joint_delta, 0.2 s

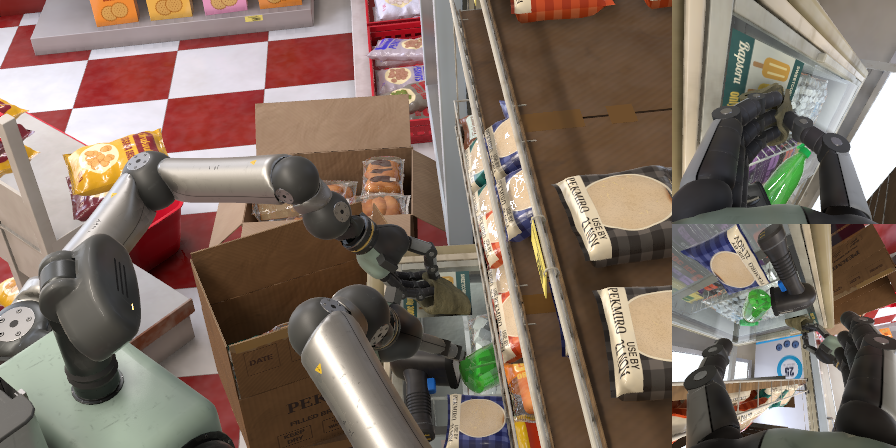R joints -12 115 68 141 -73 27 61, 413 -218 1007, 57 23 -79, -38 93 0, 122, tips 0 -71 145, 23 69 147, 0 69 147, -23 69 147. L joints 101 22 -82 97 -70 -17 -48, 647 -43 876, 56 -35 -75, 65 -38 66, 3, tips 0 7 144, 23 -11 147, 0 -13 148, -23 -10 147. Torso joints 478. Camera -379 -1018 2109, 52 60 -61, 69 -71 -11

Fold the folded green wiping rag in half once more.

R500500500500500500500499t500500500i500500500m500500500r500500500 L500498499497496504500497t500497499i500499500m500506498r500499500
